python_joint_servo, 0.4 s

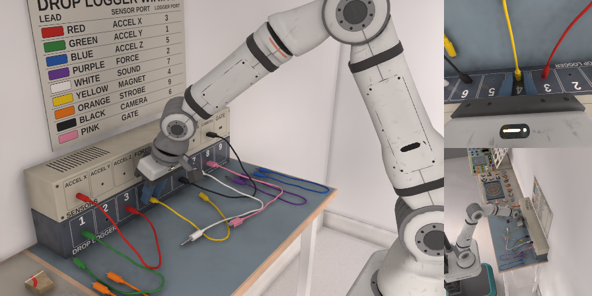R joints -19 20 110 -19 26 34, 609 160 868, 43 0 -90, 0 100 0, 23. Torso joints 350. Camera -14 752 1340, 54 -75 -39, -81 -58 0
arm.servo_j([-0.338, 0.354, 1.926, -0.324, 0.457, 0.598])
arm.gripper.move(0.023)
torso.move(0.350)

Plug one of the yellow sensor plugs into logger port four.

arm.servo_j([-0.345, 0.304, 1.924, -0.301, 0.508, 0.576])
